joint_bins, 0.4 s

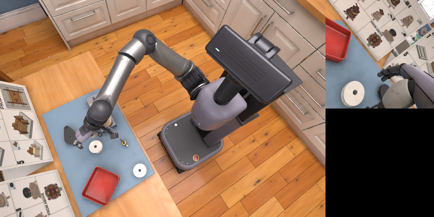R joints 141 33 44 92 -76 -52 47, 579 -118 901, 0 0 -100, 100 4 0, 72, tips 13 -3 105, 20 81 105, 5 82 105, -8 33 56. Torso joints 557. Base. Camera 442 142 1640, -23 -31 -92, -87 49 6

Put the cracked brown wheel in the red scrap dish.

162 167 116 168 121 116 125 228 128 128 128 128 128 128 128 128 128 128 128 128 128 128 128 128
